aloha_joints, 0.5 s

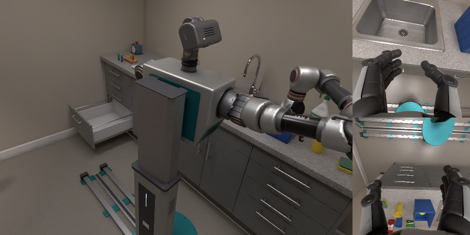R joints 53 114 -32 142 -63 93 126, 223 -386 1190, 0 0 -100, 0 100 0, 126, tips 0 -75 145, 23 74 147, 0 74 147, -23 74 147. L joints 13 -3 -48 137 -25 -106 121, 489 73 1066, 76 -10 -64, -8 -99 7, 41, tips 0 30 145, 23 -29 147, 0 -29 147, -23 -29 147. Torso joints 771. Base. Camera -674 -517 1679, 68 52 -51, 64 -76 8
[0.226, -0.060, -0.839, 2.386, -0.438, -1.852, 2.118, 0.33, 0.000, 0.030, 0.145, 0.023, -0.029, 0.147, 0.000, -0.029, 0.147, -0.023, -0.029, 0.147, 0.932, 1.984, -0.554, 2.472, -1.094, 1.627, 2.200, 1.00, 0.000, -0.075, 0.145, 0.023, 0.074, 0.147, 0.000, 0.074, 0.147, -0.023, 0.074, 0.147, 0.771, 0.000, 0.000, 0.000]

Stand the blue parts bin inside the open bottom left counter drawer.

[0.224, -0.058, -0.839, 2.393, -0.439, -1.853, 2.117, 0.33, 0.000, 0.031, 0.145, 0.023, -0.028, 0.147, 0.000, -0.029, 0.147, -0.023, -0.029, 0.147, 0.933, 1.985, -0.549, 2.477, -1.089, 1.629, 2.204, 1.00, 0.000, -0.075, 0.145, 0.023, 0.074, 0.147, 0.000, 0.074, 0.147, -0.023, 0.074, 0.147, 0.771, -0.014, -0.114, -0.065]
